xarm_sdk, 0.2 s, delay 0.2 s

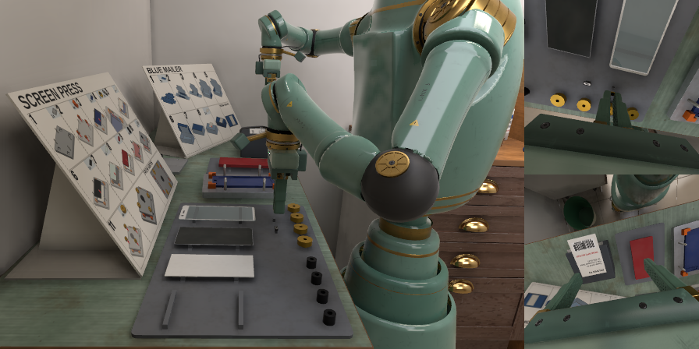R 340 -300 183, 0 0 -100, 0 100 0, 110. L 345 172 40, 0 0 -100, 0 -100 0, 6. Base. Camera 429 876 334, -6 -95 -31, -100 5 5
right.set_servo_cartesian([340.0, -299.9, 182.7, -180.0, -0.1, -180.0])
right.set_gripper_position(850)
left.set_servo_cartesian([345.1, 172.1, 39.5, 180.0, 0.1, 0.1])
left.set_gripper_position(50)
base.move(0.0, 0.0, 0.0)

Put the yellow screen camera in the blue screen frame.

right.set_servo_cartesian([340.0, -300.0, 182.9, -180.0, -0.1, -180.0])
left.set_servo_cartesian([361.2, 149.4, 74.2, 180.0, 0.0, 0.4])
left.set_gripper_position(57)
base.move(-0.3, 0.2, 0.0)
